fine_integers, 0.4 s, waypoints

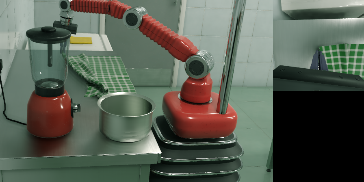R 682 -444 40, 11 -7 -99, -98 13 -12, 3. Camera 690 1697 693, -19 -90 -38, -98 18 7
68175,-44418,4031,-20355,23371,-1883,326

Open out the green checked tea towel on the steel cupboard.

68848,-44438,2894,-20285,23310,-2106,528
